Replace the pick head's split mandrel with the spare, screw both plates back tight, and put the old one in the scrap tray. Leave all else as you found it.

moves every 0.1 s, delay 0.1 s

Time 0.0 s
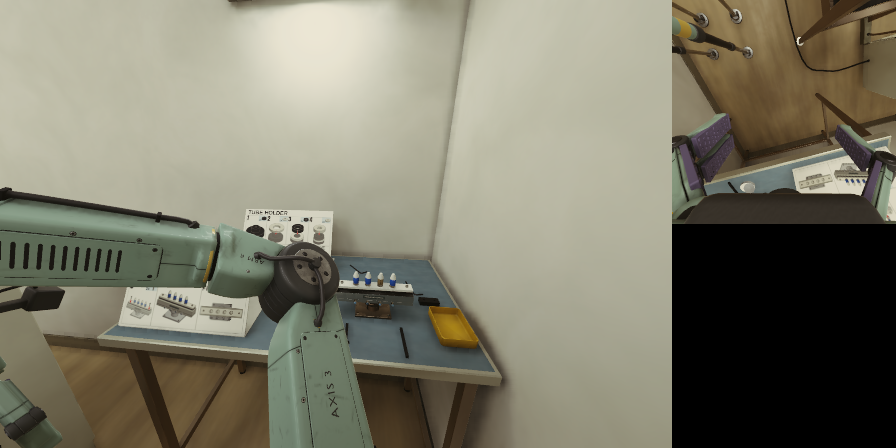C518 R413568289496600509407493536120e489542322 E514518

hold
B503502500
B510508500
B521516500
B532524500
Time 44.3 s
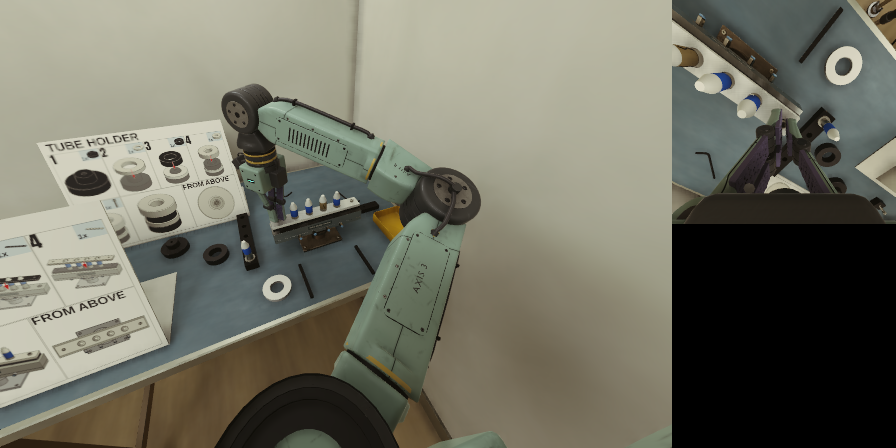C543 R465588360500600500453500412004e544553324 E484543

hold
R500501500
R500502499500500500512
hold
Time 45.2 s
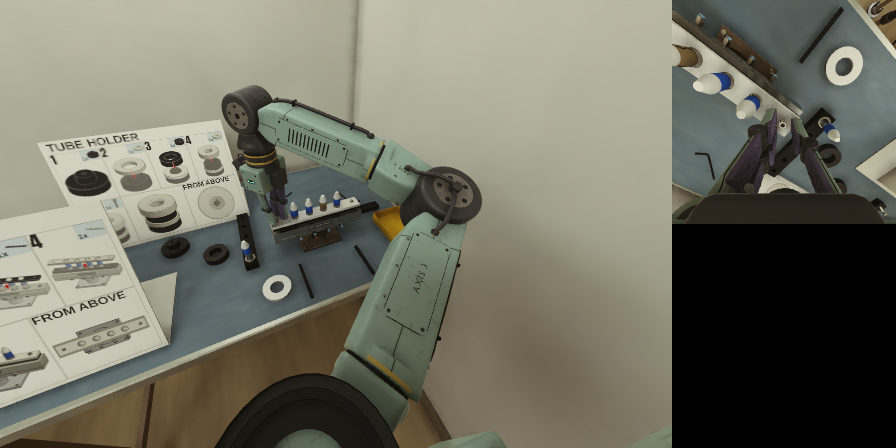C543 R465588360500600500453500412018e544552323 E484543

R500491500500517500500
R500482500500531500500e498480494
R500476500500543500500e497472491
R503474501500551500500e498471489
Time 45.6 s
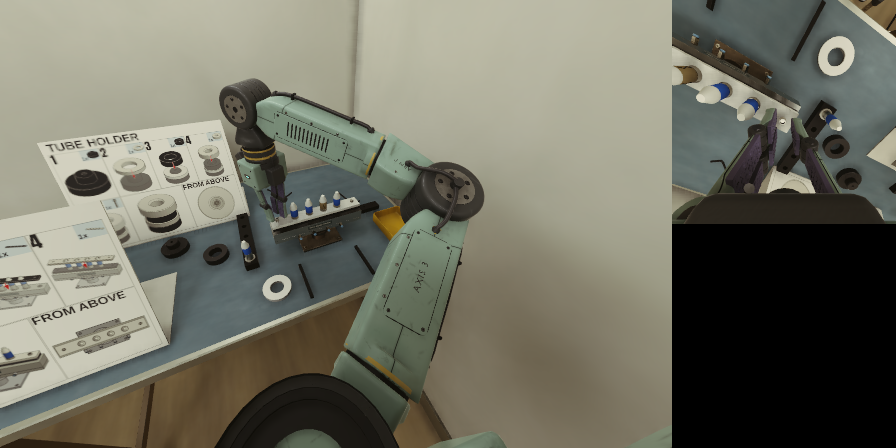C543 R465584360500600500433500425018e544548322 E484543

R507477502500554500500e500473487
R513484506500555500500e504477485
R518491509500556500500e507481484
R523497510500556500500e511495490
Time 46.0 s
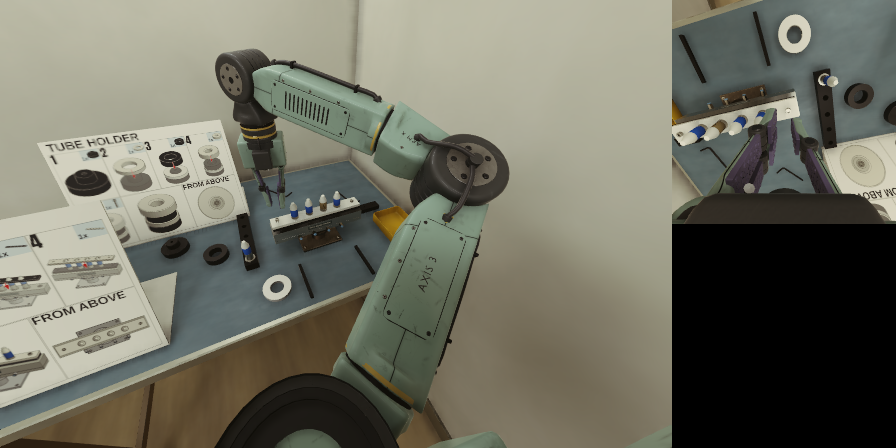C543 R468575361500600500400500493018e544537317 E484543

R525499511500556500500
R526499512500556500500e511502493
R526499511500556500500e510500492
R525499511500556500500e509499492
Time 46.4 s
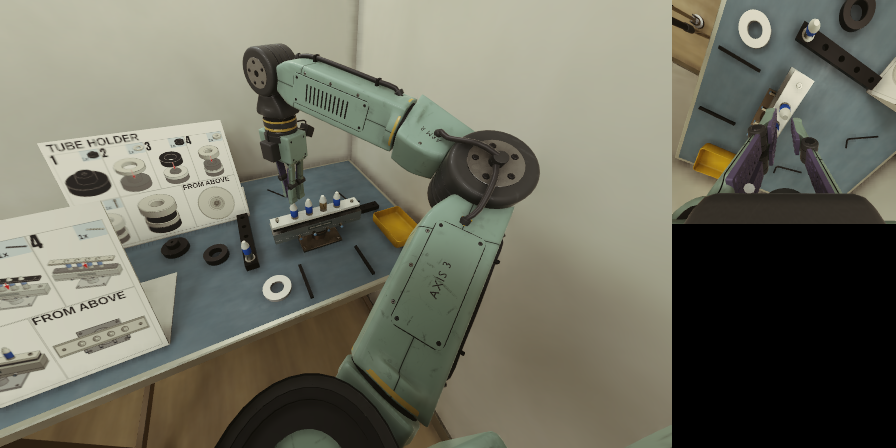C543 R478574365500600500426500567018e548535313 E484543

R525499511500557500500e509502494
R524499511500556499500e507499493
R523500510500555499500e507499493
R521500509500556499500e506500495
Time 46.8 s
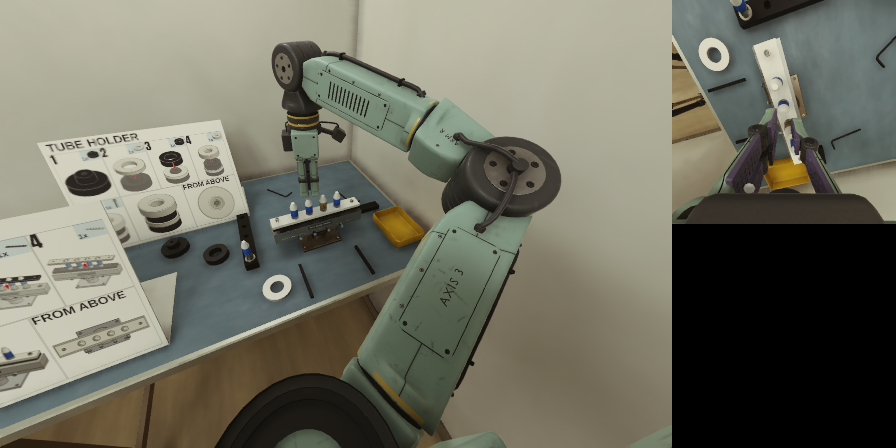C543 R488574370500600500498500600018e552535310 E484543

R520501509500556500500e505497493
R520501509500557500500e505501496
R519500508500557500500e505501496
R518501508500555500500e504498495
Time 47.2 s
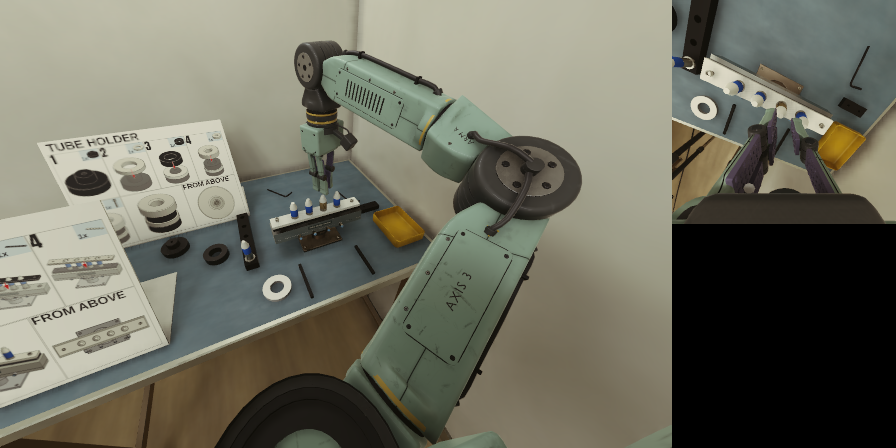C543 R497574374500600500572500570018e554535307 E484543

R520501509500556499500e504501497
R520501509500556499500e503500497
R518501509500555500500e503501498
R519501508501556500500e504502498
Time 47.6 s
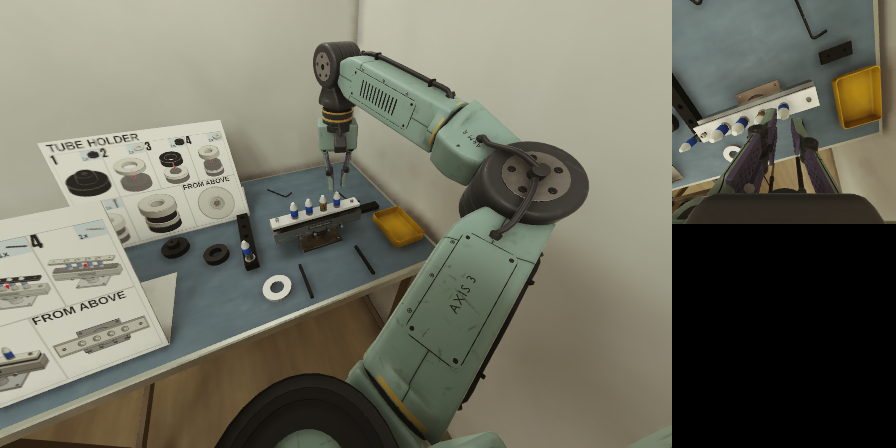C543 R505574377500600500600500497018e556535306 E484543

R519501508500556499500e502499496
R516505507500556500500e502501498
R513510506500557500500e504505499
R508517503500556500500
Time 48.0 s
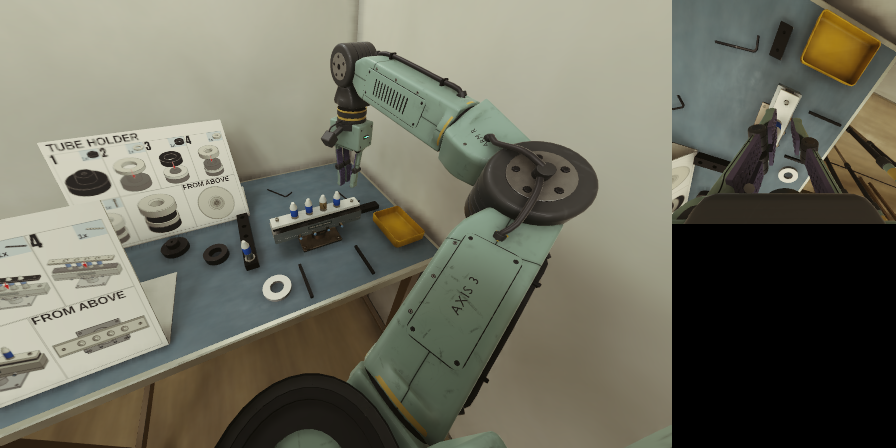C543 R513575381500600500567500425018e557535305 E484543

R504522502500555499500e507510500
R500524500500549499500e507512501
R499522500501539500500e505507499
R500518500501526500500
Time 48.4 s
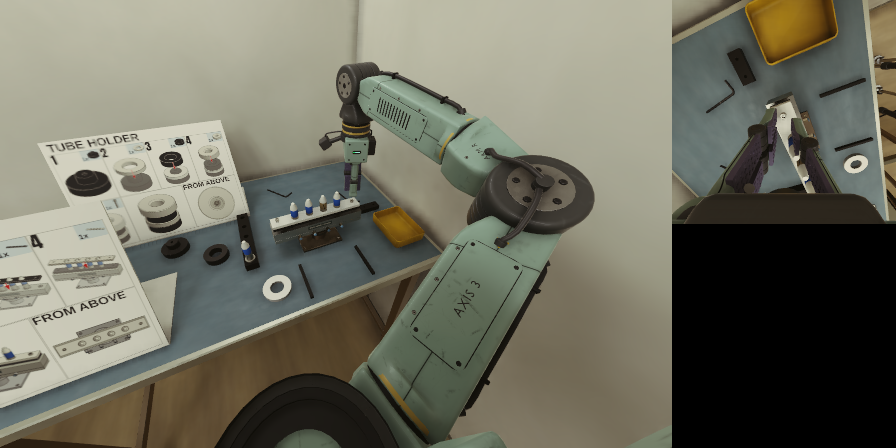C543 R515584382500600499496499400018e559539305 E484543

R500513500500512500500
R500509500500504500500
R500505500
hold
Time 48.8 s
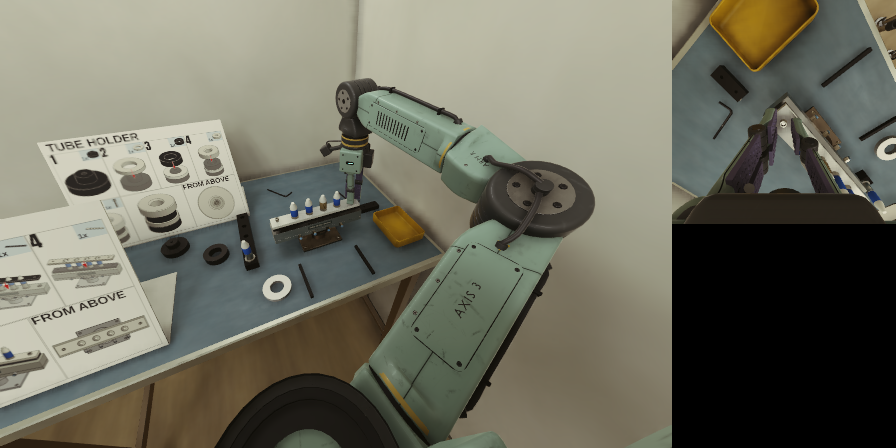C543 R515589382500600500472500404018e560540305 E484543

hold
R500500500
hold
hold
R500500500500500500482
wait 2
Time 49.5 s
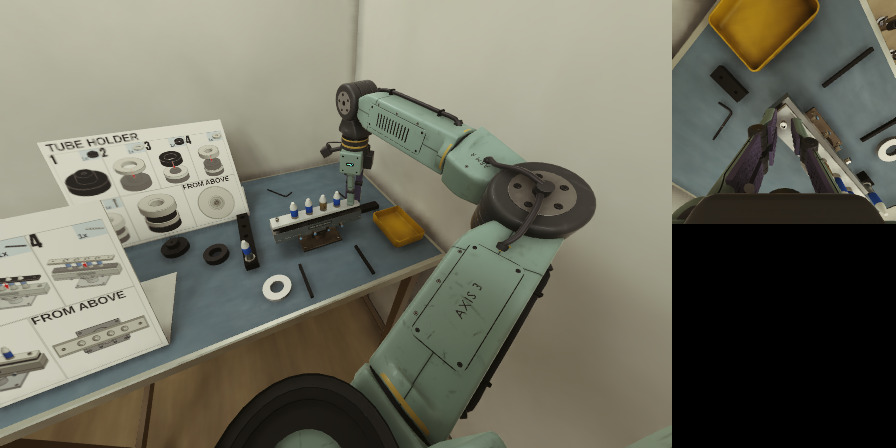C543 R515590382500600500472500404017e561541305 E484543

hold
hold
hold
hold
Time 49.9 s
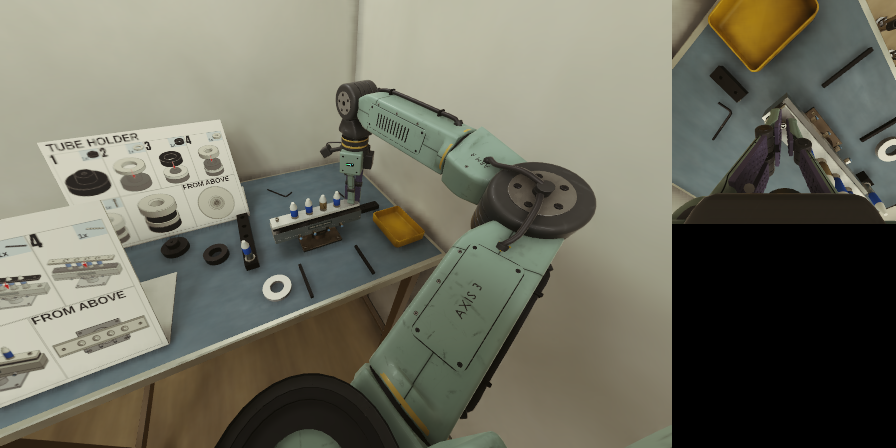C543 R515590382500600500472500404006e561541305 E484543

hold
hold
hold
R500500501500496500500
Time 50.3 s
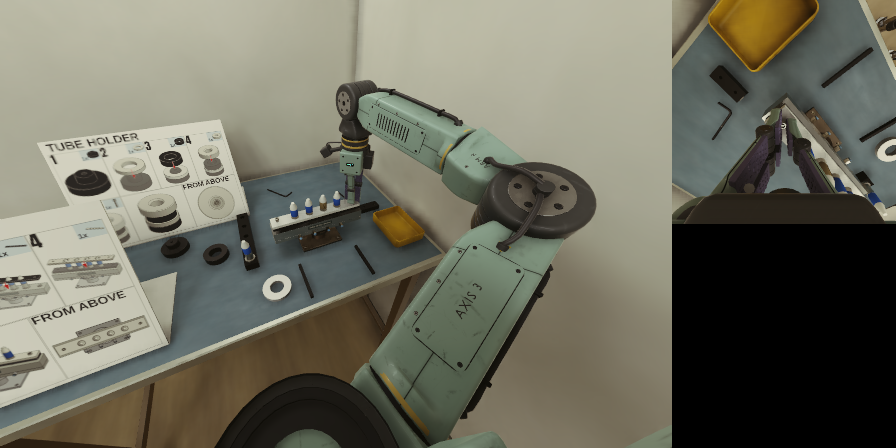C543 R515590382500600500472500404005e561541305 E484543

R500500500500488500500
R501500500500469500500e502506502
R501500500500450500500
R501500501500440500500e503513504
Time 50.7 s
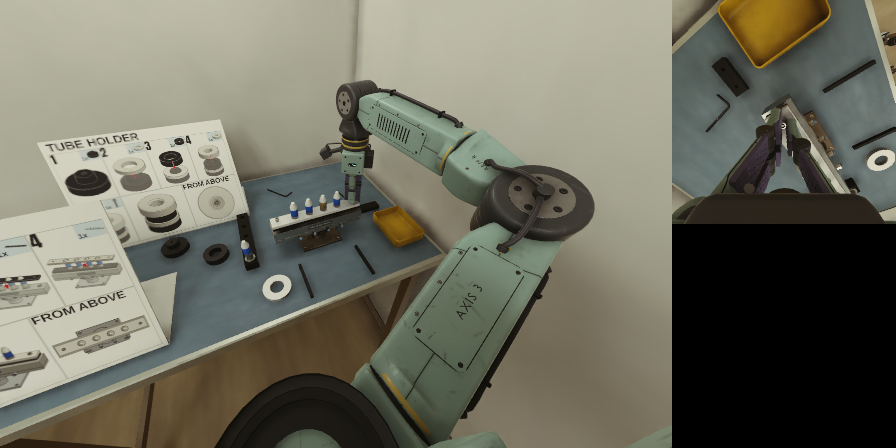C543 R515590381500600500493500400004e561542305 E484543

R501500501500439500500
R501500501500438500500e501512505
R501500501500437500500
R501500501500437500500e501511504
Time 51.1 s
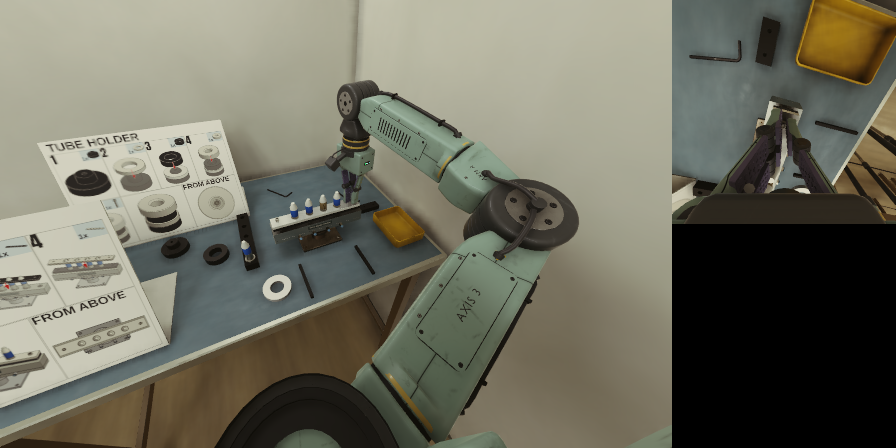C543 R515590382500600500572500430004e562548307 E484543

R500500501500437500500
R500500501500438500500e499499501
R500500501500438500500e498494500
R500500501500438500500
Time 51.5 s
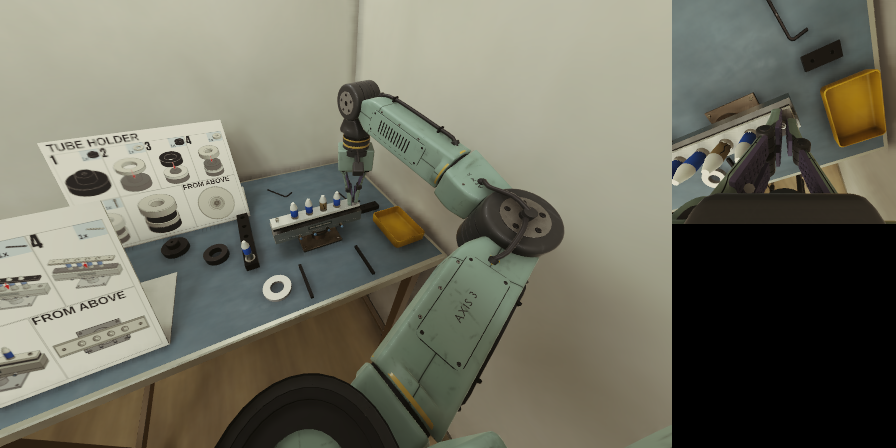C543 R515590382500600500599500513004e563551308 E484543

R500500501500437500500e499503502
R499500501500438500500e499495499
R499500501501438500500e499496500
R499500501501439500500
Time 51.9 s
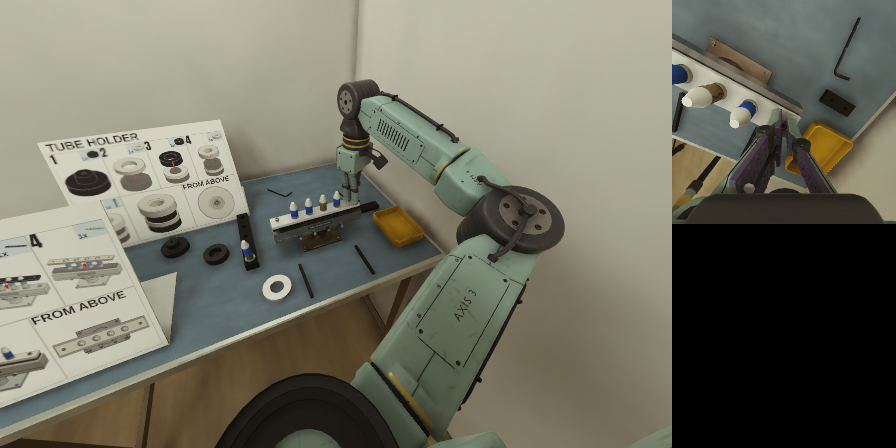C543 R515590382500600500551501586004e562551309 E484543

R499500500500438500500e499498500
R499500500500439500500e500494497
R499500500501437500500
R499500500500437500500e501503500
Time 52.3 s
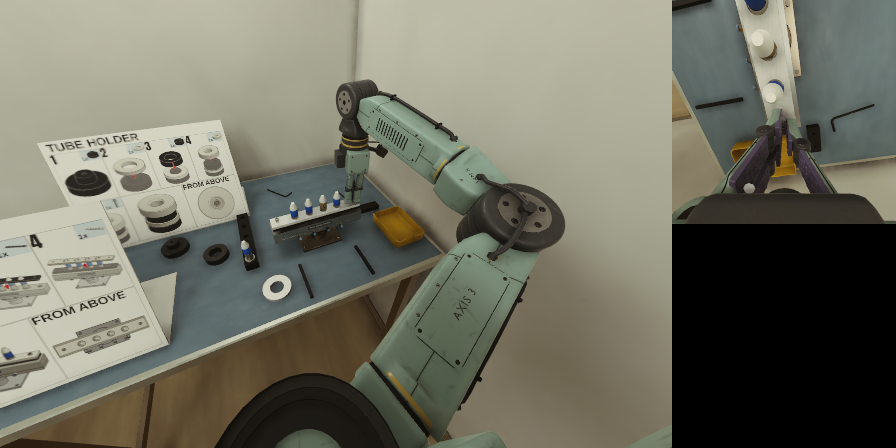C543 R515590382500600500467500594004e562550309 E484543

R500500500500438500500e500495498
R500500500500438501500e501498498
R500500500500438501500
R500500499500439500500e501510503
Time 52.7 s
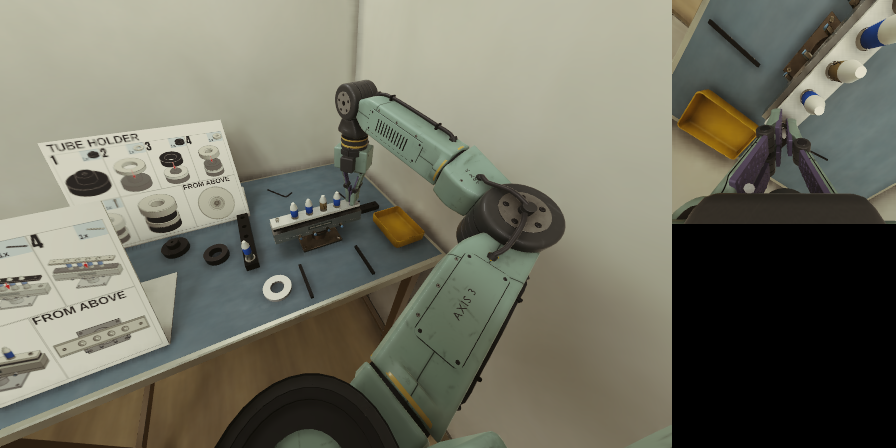C543 R515590382500600500405500531004e562550309 E484543

R500500499500442500500
R500500500500463501500e500505502
R500500500500486501500
hold
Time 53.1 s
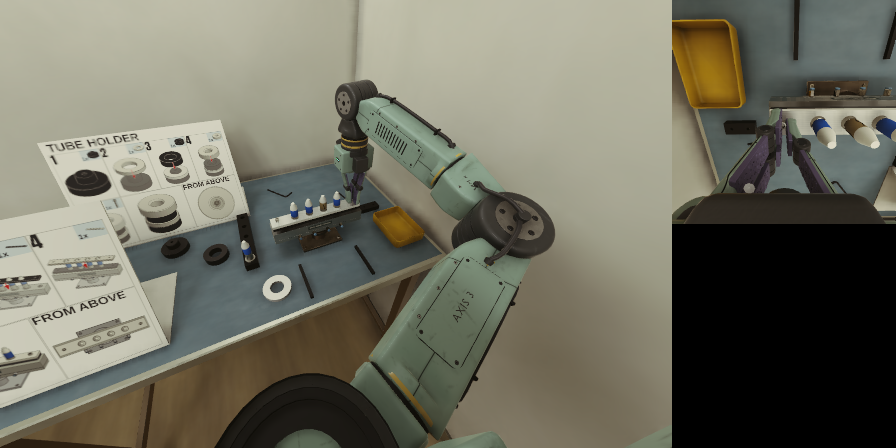C543 R514590382500600500409500458004e562554310 E484543

hold
R500500500500504500510
R500500500500512500509
R500500501500531500500e500495498
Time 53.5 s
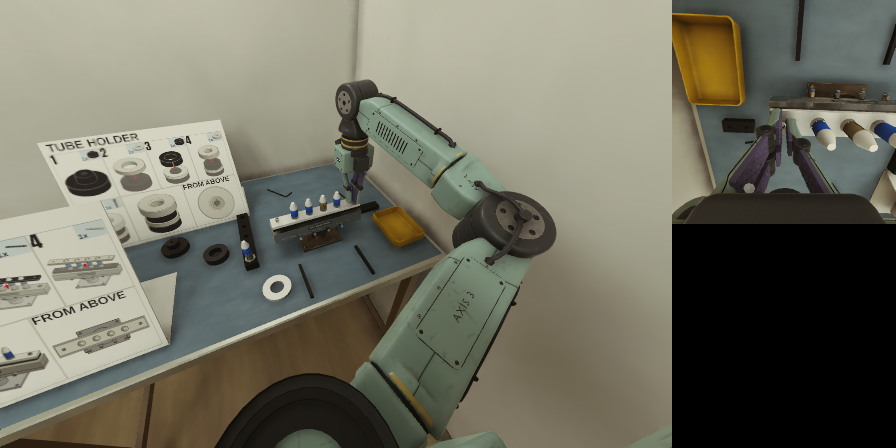C543 R514590382500600500409500458005e562554310 E484543

R500501501500550500500
R500500501500559500500e500490496
R500500501500560500500
R501499501500561500500e499488496
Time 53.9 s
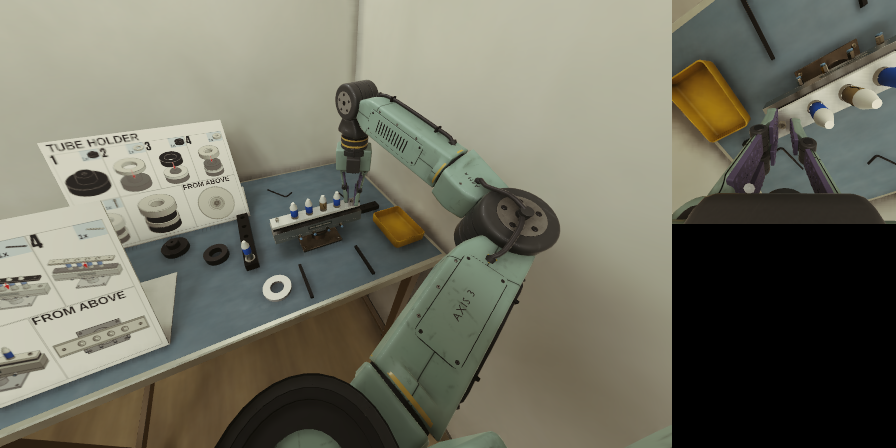C543 R514590382500600500402500518015e562552309 E484543

R501500501500562500500
R501500500500561499500e498486495
R500500500500561500500
R501499500500560500500e498486495
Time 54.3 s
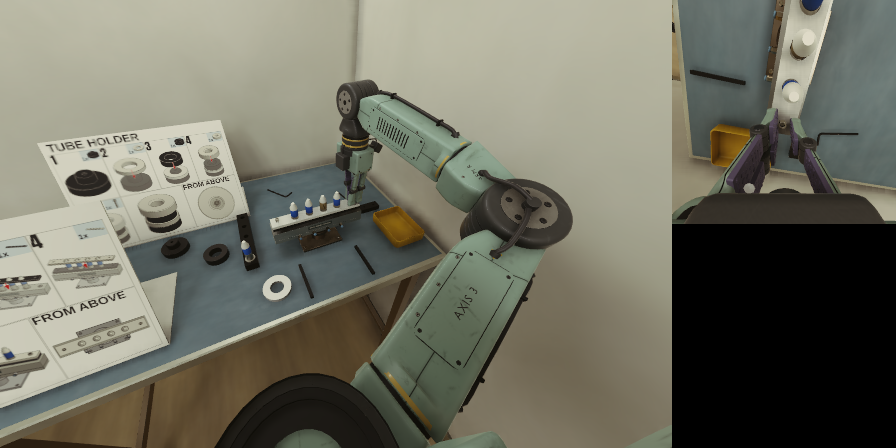C543 R515590382500600500451500587015e562547307 E484543

R501500500500560500500
R501500500500561500500e497485495
R501500500500561500500e499495498
R501499499500562500500
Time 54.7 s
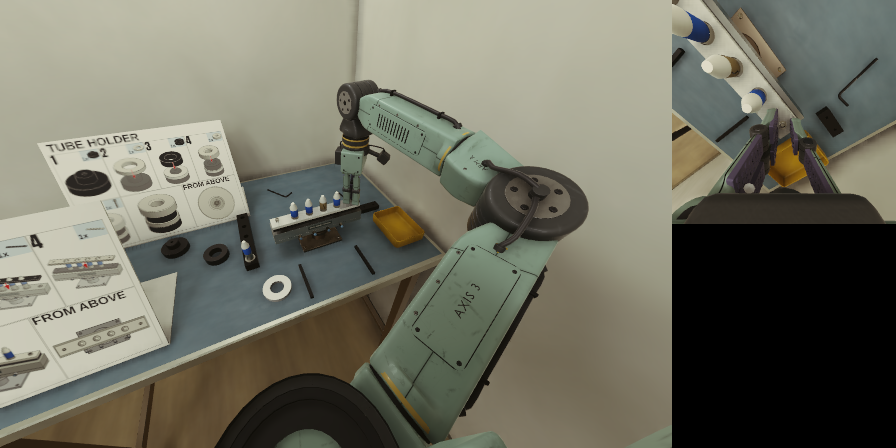C543 R515590382500600500535500594015e561541305 E484543

R501500499500560500500
R501500499500561500500e501501500
R500500499500560500500
R500501499500561500500e501504502
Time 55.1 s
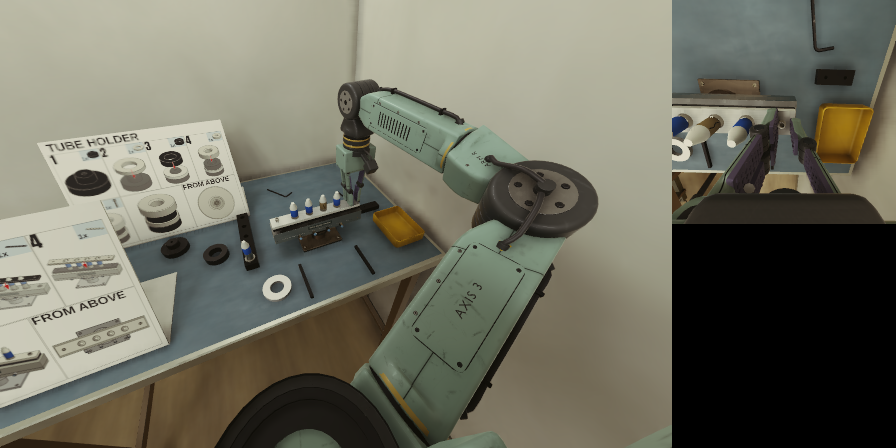C543 R515590382500600500595500532015e561541305 E484543

R500500499500562500500
R499500499500560500500e500499500
R499500499500561500500e500500500
R499500500500562500500
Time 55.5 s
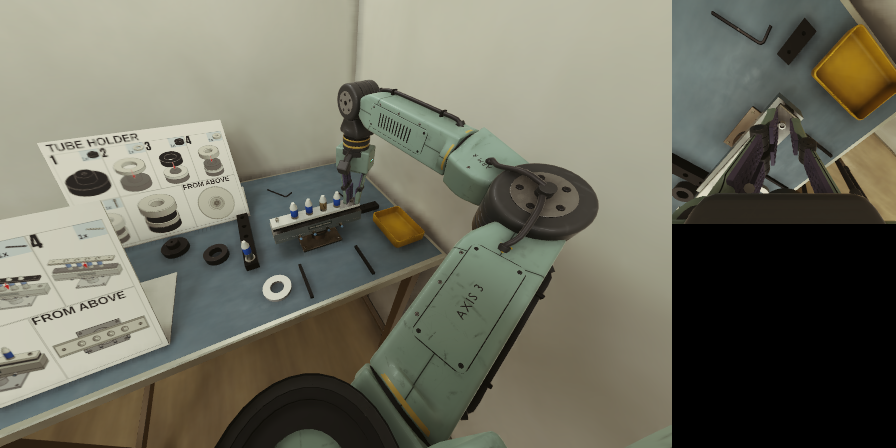C543 R515590382500600500585500448015e561541305 E484543

R499500500500562500500e500503501
R499499500500560500500
R499500500500557500500
R500500500500536500500e500498499
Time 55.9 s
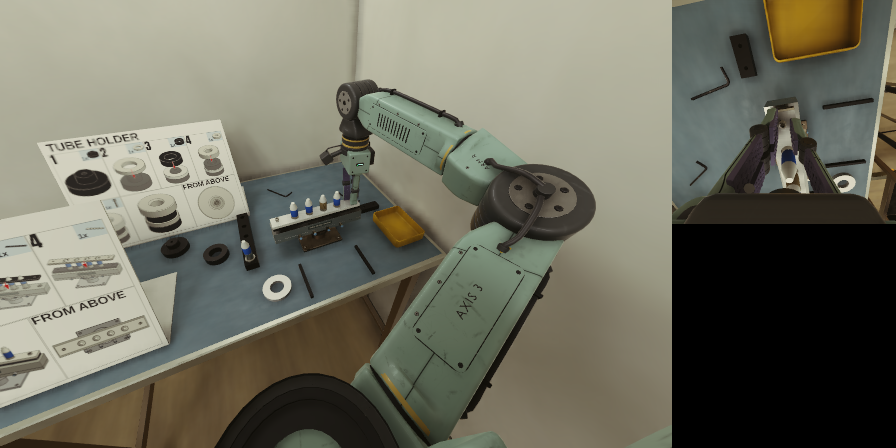C543 R515590382500600500514500401015e561541305 E484543

R500500500500515500500
hold
hold
R500500500500495500485
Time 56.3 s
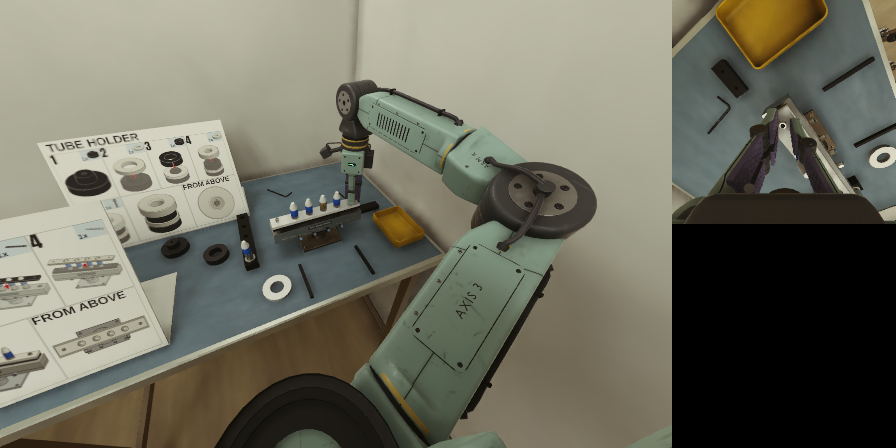C543 R515590382500600500481500402015e561540305 E484543

R500500500500487500500
R501500500500469500500
R501500500500451500500e504512502
R501501500500441500500
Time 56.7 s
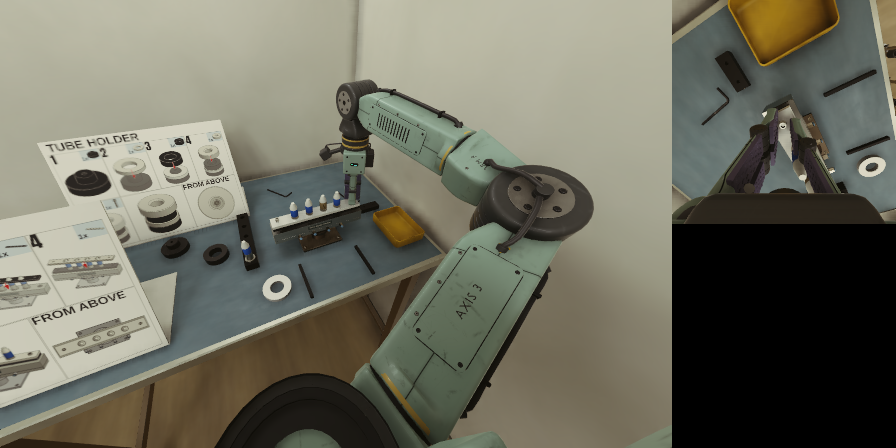C543 R515590382500600500502500400015e561542305 E484543

R501500500500439500500e502512504
R501500501500439500500
R501500500500440500500e501510504
R501500501500440500500
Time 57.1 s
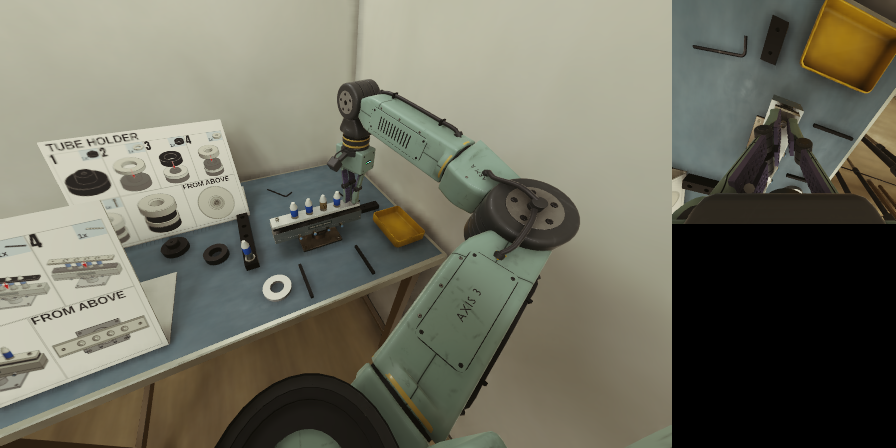C543 R515589382500600500578500437007e563548307 E484543

R501500501500439500500e500509504
R500500501500439500500e499497500
R500500501500440499500e499495499
R500500501500440499500
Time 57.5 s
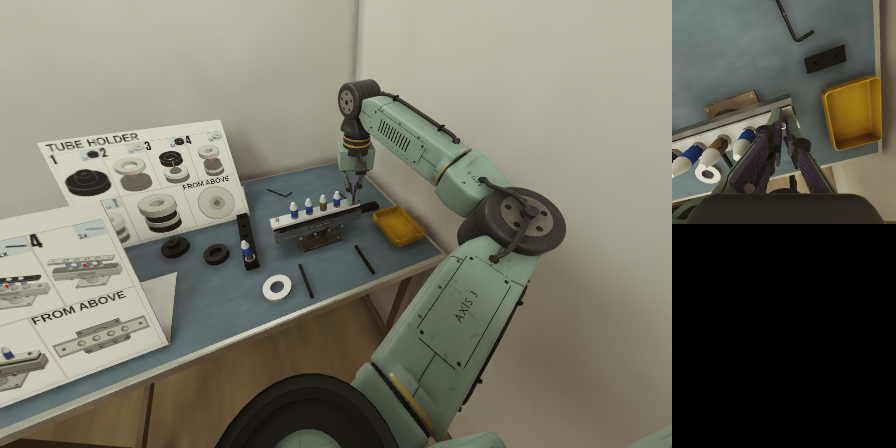C543 R515590382499600500598501520004e563551308 E484543

R500500501500439500500e499505503
R499500501500438500500e500495497
R499500500501439500500e500496498
R499500500501440500500
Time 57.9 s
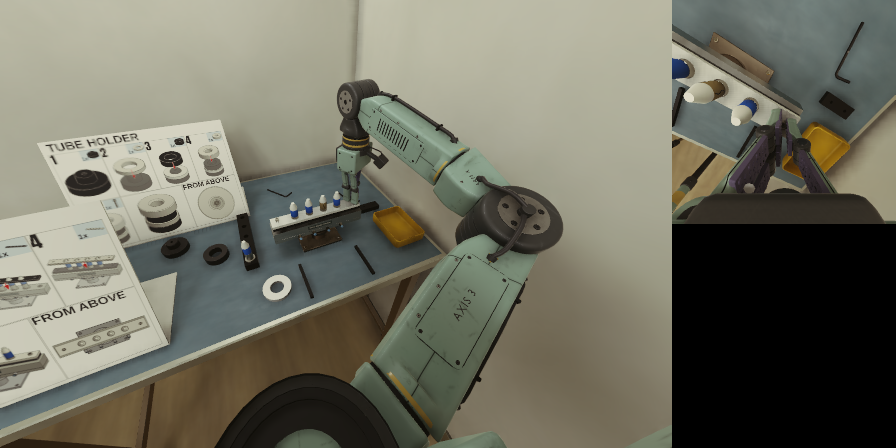C543 R515590382500600499547500588004e562551309 E484543

R499500500500439500500e500498499
R499500500500439500500e500494498
R499500500500440500500
R499500499500439500500e500502501
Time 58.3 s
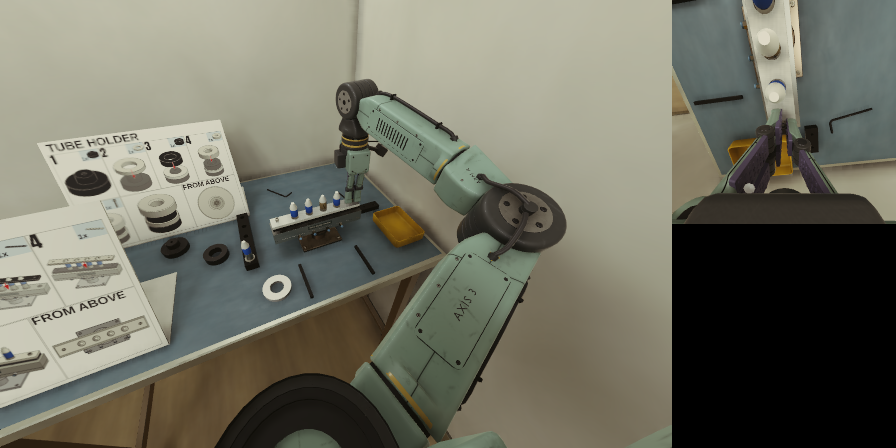C543 R515590382500600500462500593004e562550309 E484543

R500500499500440500500e500495498
R500500499500439500500e501498498
R500500499500438500500
R500500499500438500500e501510503
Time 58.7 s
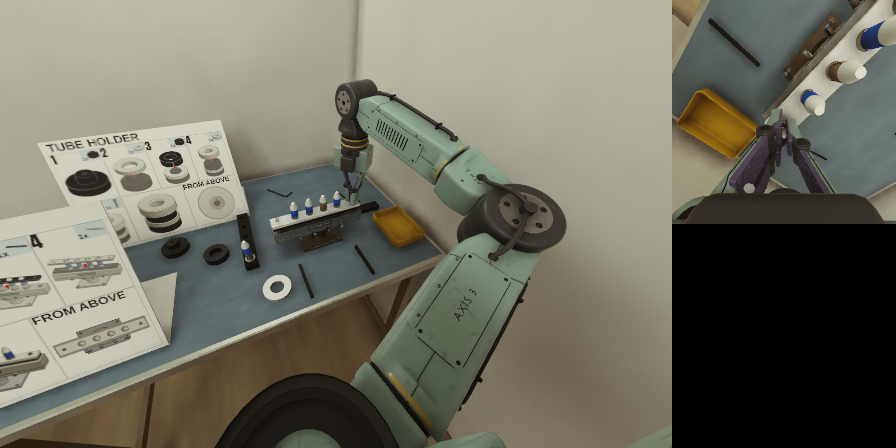C543 R515590382500600500405500531004e562550308 E484543

R500500499500443500500
R500500499499463500500e500504501
R500500500499485500500
hold
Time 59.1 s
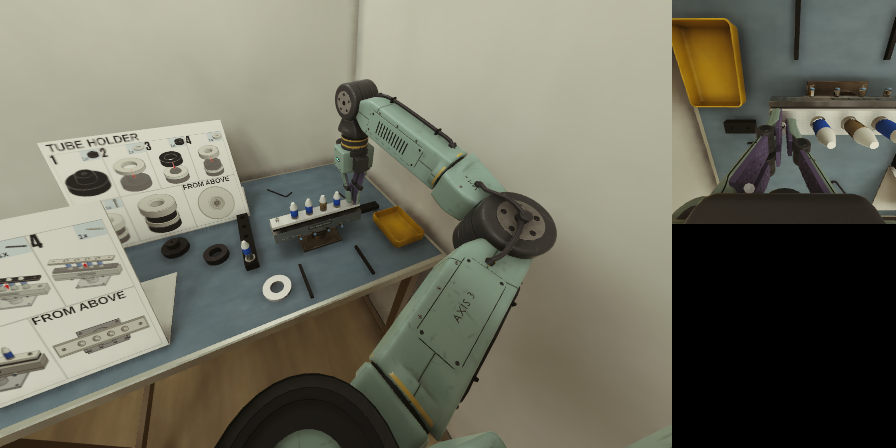C543 R514589382500600500410500457004e562554309 E484543

hold
R500500500500505501510
R500500500500512500509
R500500500500531500500e500494498
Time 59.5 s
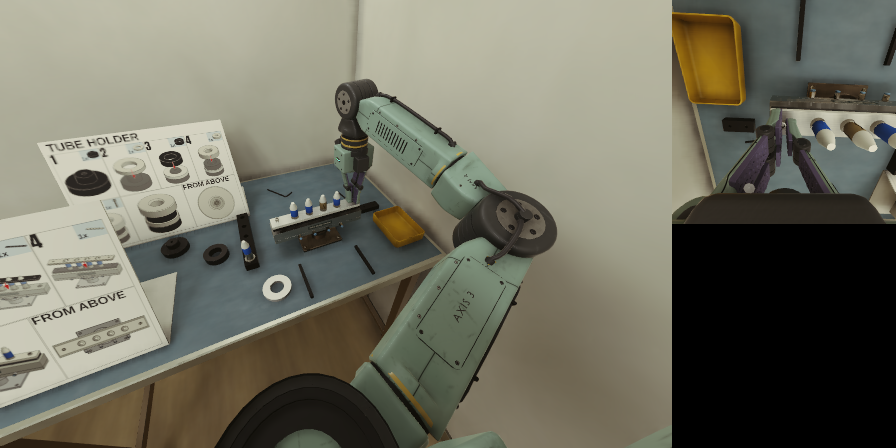C543 R514589382500600500410500457006e562554309 E484543

R500500501500549500500
R500500501500559500500e499490497
R500500501500561500500
R501500501500561500500e499488496
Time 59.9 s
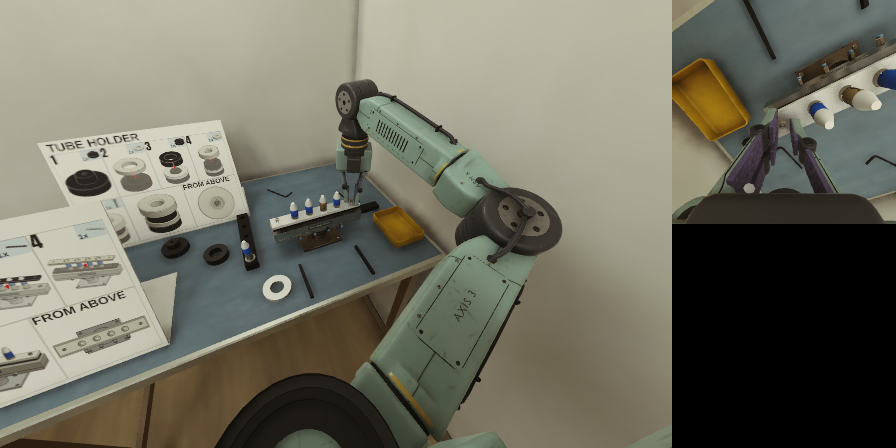C543 R514590382500600500401500517015e562551309 E484543

R501500501500561500500
R501499501500562500500e498487496
R500500500500560500500e498486495
R501500500500560500500
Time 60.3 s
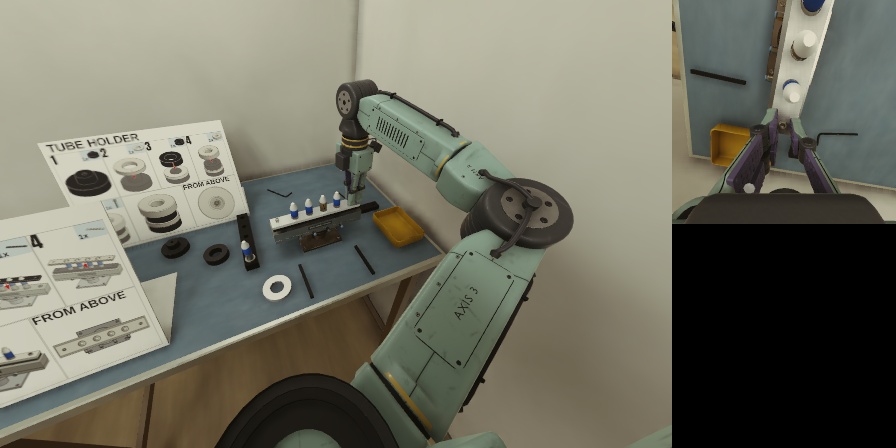C543 R515590382500600500451500587015e562547307 E484543

R501500500500560500500e498487495
R501500500500561500500
R501499500500561500500e500497498
R501500499500560500500
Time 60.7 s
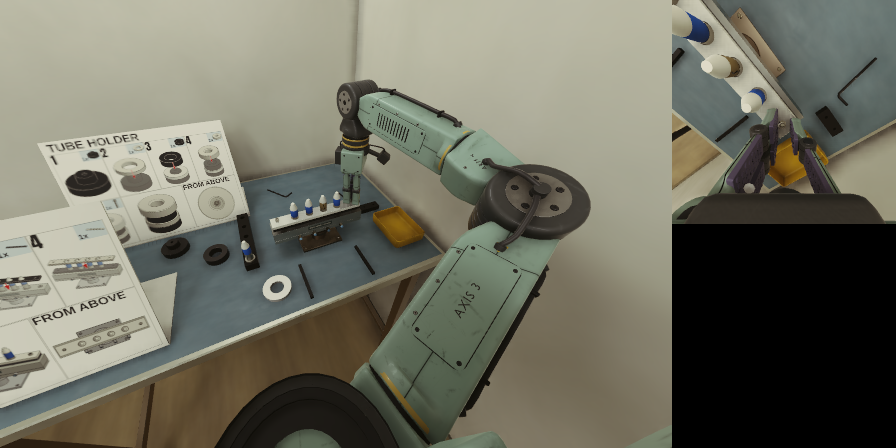C543 R515590382500600500536500593015e561541305 E484543

R501501499500561500500e501500499
R500500499500560500500
R500500499500561500500
R500500499500561500500e501503500
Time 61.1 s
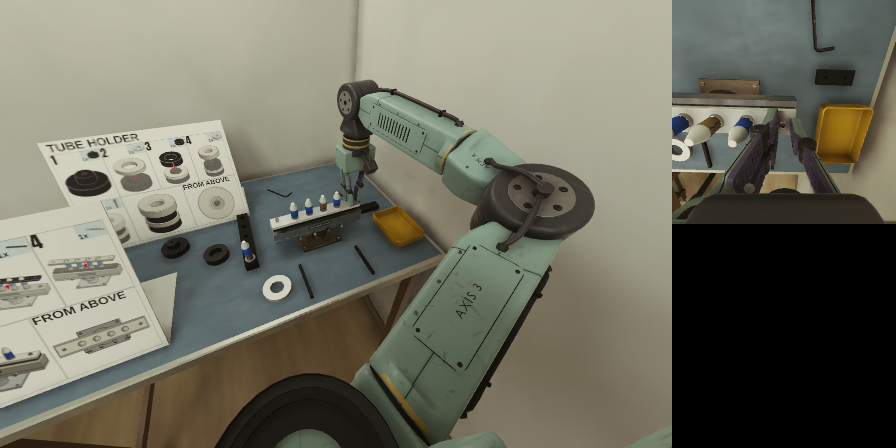C543 R515590382500600500595500533015e561541305 E484543

R500500499500561500500
R500500500500560500500e501504501
R500499499500560500500
R499500499500561500500
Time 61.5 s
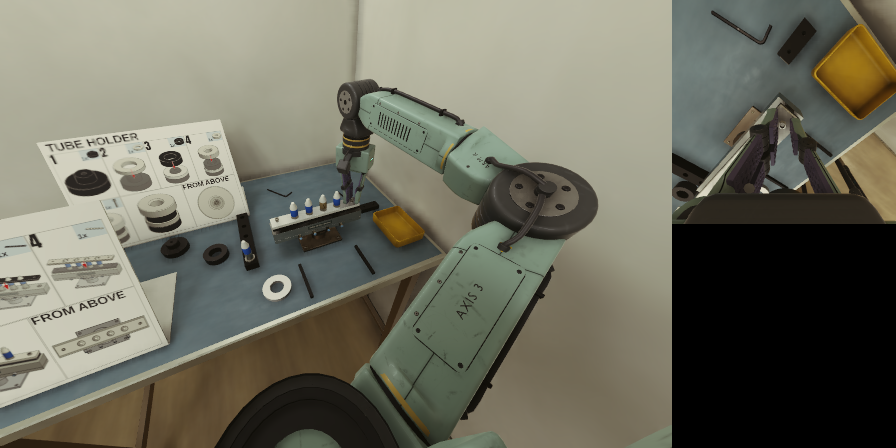C543 R515589382500600500585500448015e561541305 E484543

R499500499500561500500e500501501
R499500500500561500500
R499501500500556500500e501505502
R500500500500536500500
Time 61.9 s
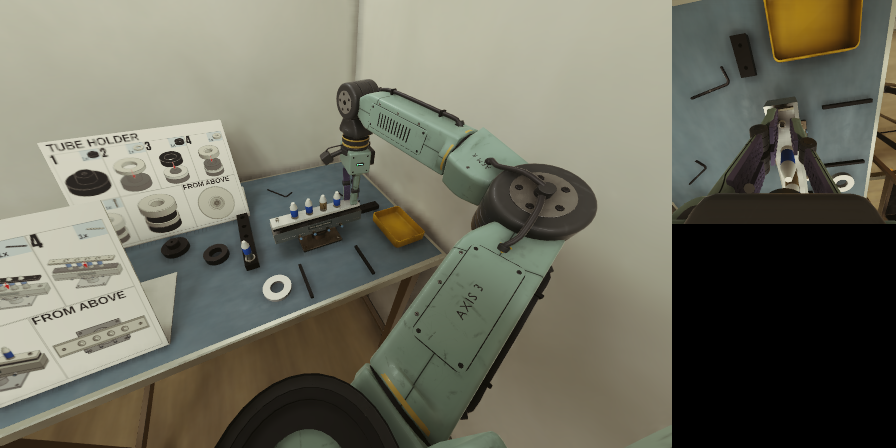C543 R515590381500600500514500401015e561541305 E484543

R500500500500513500500
R500499500500503500500
hold
R500500500
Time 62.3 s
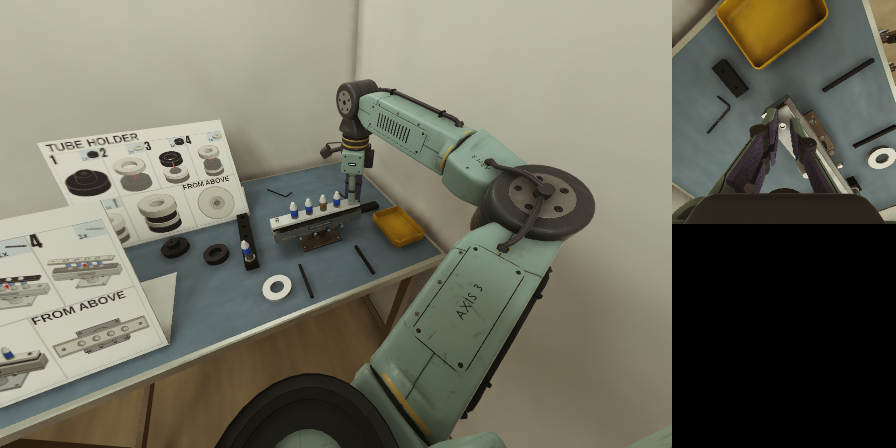C543 R515589381500600500482500402015e561541305 E484543

hold
hold
R500501500
hold
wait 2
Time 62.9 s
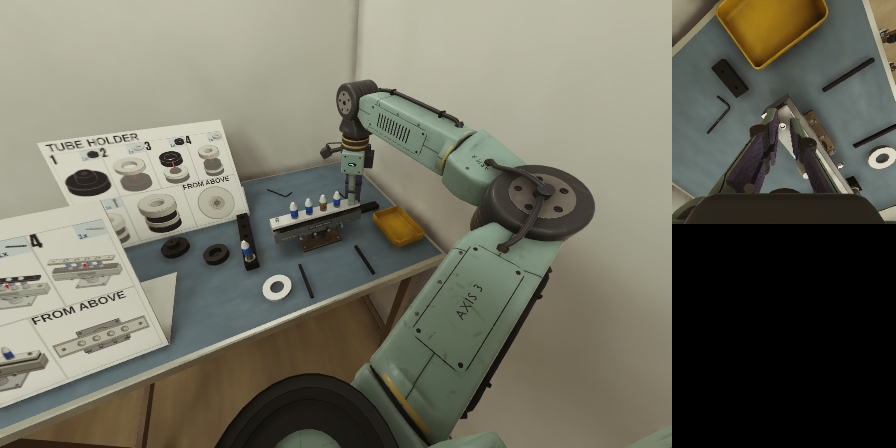C543 R515590381500600500482500402015e561542305 E484543

R500500500500495500485
R500499500500488500500
R500499501500469500500
R501500500500451500500
